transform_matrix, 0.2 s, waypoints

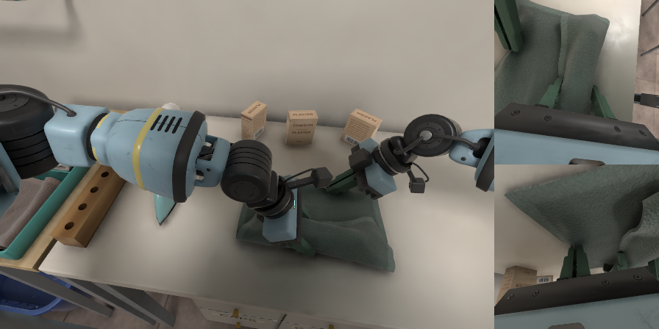R 544 -132 841, 0 57 -82, -100 0 0, 3. L 421 -73 842, 0 -57 -82, -100 0 0, 53. Base. Head 9 49. Camera 201 12 1281, 65 10 -75, 15 -99 0
right matrix: 0.004 -1.000 -0.001 0.544 -0.824 -0.004 0.566 -0.132 -0.566 -0.002 -0.824 0.841; gripper: 0.003
left matrix: -0.002 -1.000 -0.001 0.421 -0.824 0.002 -0.566 -0.073 0.566 -0.001 -0.824 0.842; gripper: 0.053
base: 0.000 0.000 0.000
head: 0.152 0.848

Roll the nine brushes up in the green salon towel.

right matrix: 0.004 -1.000 0.000 0.548 -0.825 -0.004 0.565 -0.132 -0.565 -0.002 -0.825 0.849
left matrix: -0.001 -1.000 -0.001 0.421 -0.825 0.001 -0.565 -0.073 0.565 0.001 -0.825 0.841; gripper: 0.052
head: 0.154 0.849
